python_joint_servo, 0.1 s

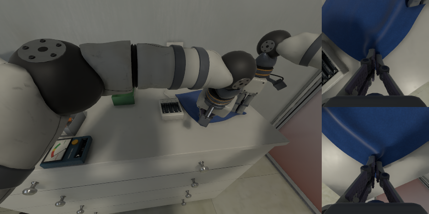R joints 137 57 65 86 -76 -88 -31, 464 -355 20, 0 1 -100, 84 -55 0, 1. L joints 128 -20 82 68 88 74 -132, 425 -203 24, 36 -14 -92, -65 -75 -13, 1. Torso joints 380. Camera 148 -10 328, 76 -9 -65, -12 -99 0
right.servo_j([2.398, 0.990, 1.138, 1.501, -1.325, -1.530, -0.540])
right.gripper.move(0.001)
left.servo_j([2.242, -0.346, 1.432, 1.189, 1.544, 1.297, -2.308])
left.gripper.move(0.001)
torso.move(0.380)

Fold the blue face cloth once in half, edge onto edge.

right.servo_j([2.403, 0.989, 1.139, 1.499, -1.322, -1.536, -0.541])
right.gripper.move(0.005)
left.servo_j([2.244, -0.348, 1.435, 1.186, 1.547, 1.298, -2.311])
left.gripper.move(0.005)
